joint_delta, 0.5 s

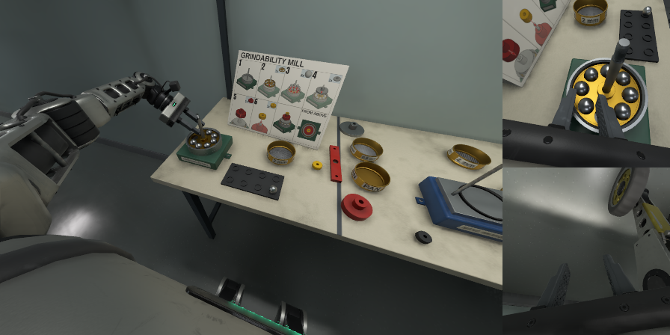R joints -39 15 6 78 -141 34 -55, 94 -328 488, 18 11 -98, -50 87 0, 50. L joints 69 50 -72 37 -53 85 -115, 544 383 893, 15 -70 -69, -98 -1 -20, 30. Torso joints 402. Base. Camera 113 25 1271, 61 21 -76, 33 -94 0

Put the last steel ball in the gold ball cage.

L521561506542498537536500 B500500500
